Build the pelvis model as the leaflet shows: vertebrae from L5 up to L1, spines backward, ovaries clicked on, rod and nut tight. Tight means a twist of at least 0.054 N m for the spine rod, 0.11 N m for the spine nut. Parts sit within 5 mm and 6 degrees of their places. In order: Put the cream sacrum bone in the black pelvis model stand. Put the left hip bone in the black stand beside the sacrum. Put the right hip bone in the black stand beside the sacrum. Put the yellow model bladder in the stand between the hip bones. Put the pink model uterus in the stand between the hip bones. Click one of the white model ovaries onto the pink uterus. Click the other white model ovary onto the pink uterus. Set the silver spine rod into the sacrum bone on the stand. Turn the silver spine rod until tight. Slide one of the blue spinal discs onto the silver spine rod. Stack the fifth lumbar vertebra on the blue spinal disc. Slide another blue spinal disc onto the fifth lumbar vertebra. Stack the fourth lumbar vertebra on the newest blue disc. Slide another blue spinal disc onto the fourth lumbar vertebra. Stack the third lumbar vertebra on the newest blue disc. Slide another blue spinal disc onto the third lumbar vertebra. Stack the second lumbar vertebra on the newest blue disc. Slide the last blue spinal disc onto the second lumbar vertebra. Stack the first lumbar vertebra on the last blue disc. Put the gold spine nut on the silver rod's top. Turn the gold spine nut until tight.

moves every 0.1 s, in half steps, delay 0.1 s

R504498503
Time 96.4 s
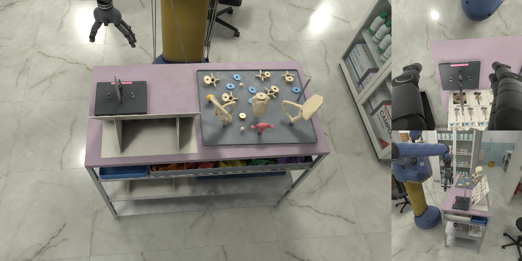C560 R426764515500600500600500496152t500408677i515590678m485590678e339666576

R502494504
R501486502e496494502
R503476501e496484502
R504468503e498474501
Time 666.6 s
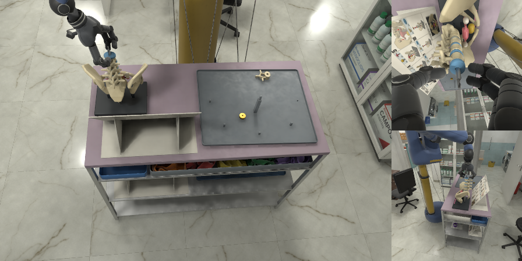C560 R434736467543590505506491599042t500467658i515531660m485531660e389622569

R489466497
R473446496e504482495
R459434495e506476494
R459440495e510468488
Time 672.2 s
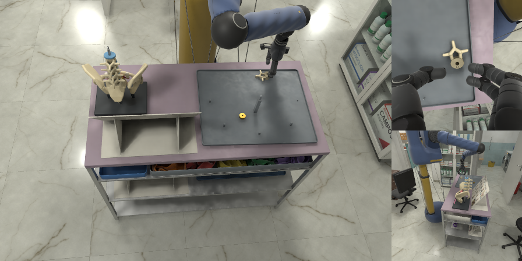C560 R614805517500600500516500599042t500467658i515531660m485531660e539682450

R501512502
R501528502
R501544502
R501554502
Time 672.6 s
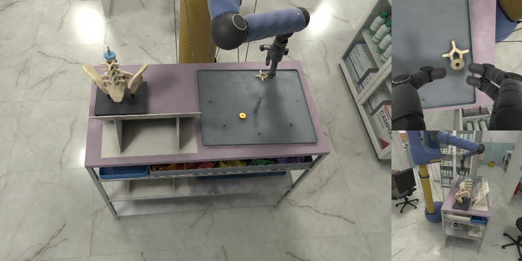C560 R614809517500600500516500599042t500467658i515531660m485531660e539686451

R500546504500502500500
R498530505e497516504
R499512503
hold
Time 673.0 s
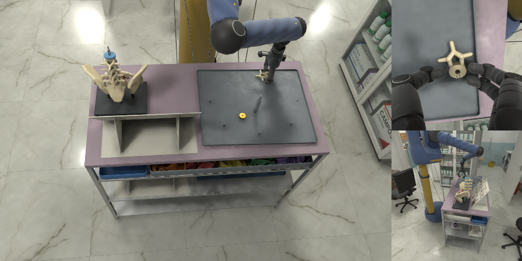C560 R614818517500600500517500599042t500467658i515531660m485531660e540690452

hold
Rt500505500i500496500m500496500
Ri500495500m500495500
Rt500505500
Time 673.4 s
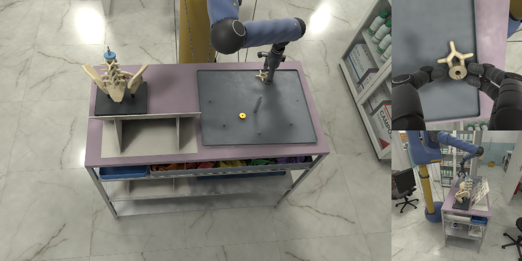C560 R614818517500600500517500599038t500470658i515530660m485530660e539690452

Rt500503500i500495500m500495500
Rt500497500i500500501m500495500
Rt500497500m500495500
Ri500501500m500495500
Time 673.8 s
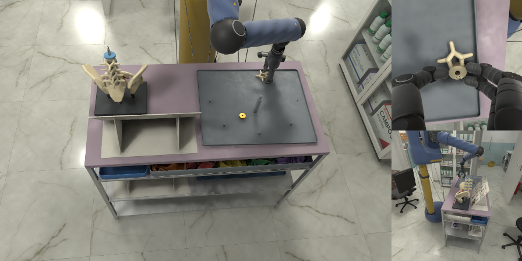C560 R614818517500600500517500599032t500471658i515527661m485524660e539690452

Rm500495500
Rm500495500
Rm500495500
Rm500495500
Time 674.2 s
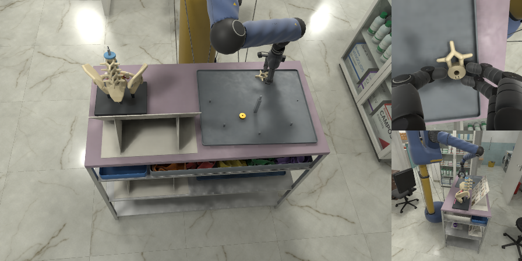C560 R614818517500600500517500599031t500469659i515528661m485518660e539690452

Rm500495500
R500490504t500504499i500498499m500500499
R499482503t500507499i500496499m500499499
R499470503
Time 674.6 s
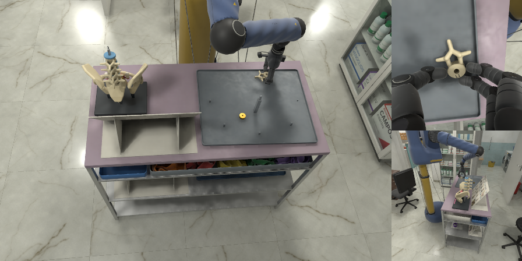C560 R614818517500600500517500599029t500470658i515528660m485514660e539690452

R500464504i500496499
R502466504t500503499i500496499m500498500
R501474502i500495499
R500484500t500504498m500498499
